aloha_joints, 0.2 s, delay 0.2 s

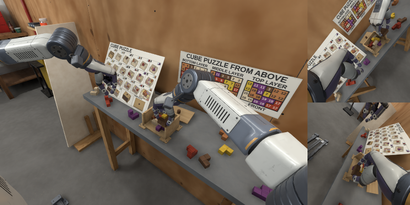R joints 80 23 -82 84 99 -61 -31, 555 34 117, 1 0 -100, 5 100 0, 22, tips 15 21 124, 15 72 125, 6 44 65, -10 42 58, -22 41 53. L joints 83 73 -74 128 73 -69 37, 480 250 193, 0 0 -100, -94 34 0, 0, tips 15 -36 124, 16 -57 125, 6 -44 75, -10 -40 67, -21 -39 60. Torso joints 705. Camera 198 -224 516, 62 53 -59, 65 -76 0
[1.452, 1.274, -1.288, 2.226, 1.267, -1.199, 0.649, 0.00, 0.015, -0.036, 0.124, 0.016, -0.057, 0.125, 0.006, -0.044, 0.075, -0.010, -0.040, 0.067, -0.021, -0.039, 0.060, 1.403, 0.400, -1.426, 1.466, 1.720, -1.057, -0.547, 0.22, 0.015, 0.021, 0.124, 0.015, 0.072, 0.125, 0.006, 0.044, 0.065, -0.010, 0.042, 0.058, -0.022, 0.041, 0.053, 0.705]

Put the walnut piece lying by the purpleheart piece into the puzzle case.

[1.451, 1.275, -1.289, 2.226, 1.267, -1.196, 0.649, 0.00, 0.015, -0.036, 0.124, 0.016, -0.056, 0.125, 0.006, -0.044, 0.074, -0.010, -0.040, 0.066, -0.021, -0.039, 0.060, 1.375, 0.353, -1.428, 1.436, 1.713, -1.052, -0.587, 0.07, 0.015, 0.027, 0.123, 0.016, 0.066, 0.124, 0.006, 0.044, 0.065, -0.010, 0.042, 0.058, -0.021, 0.041, 0.053, 0.705]
